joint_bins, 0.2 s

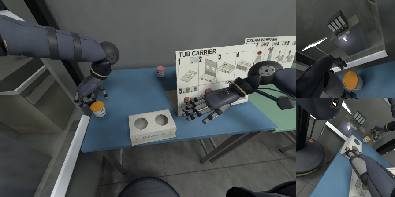R joints -28 98 31 121 132 -69 -64, 357 -279 72, 0 2 -100, -5 100 2, 30, tips 55 104 74, 27 144 97, 4 153 102, -18 145 98, -40 123 85. L joints 128 21 -128 98 117 -103 168, 473 197 100, 0 0 -100, 33 -94 0, 75, tips 15 -2 125, 23 -92 125, 6 -92 125, -10 -40 66, -21 -39 59. Torso joints 525. Base. Camera 131 -7 438, 70 -6 -71, -9 -100 0

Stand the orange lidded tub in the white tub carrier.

128 128 128 128 128 128 128 78 128 128 128 128 128 128 128 128 128 128 128 128 128 128 128 131 127 125 130 130 131 128 198 128 128 128 128 128 128 128 128 128 128 128 128 128 128 128 127 128 128 128
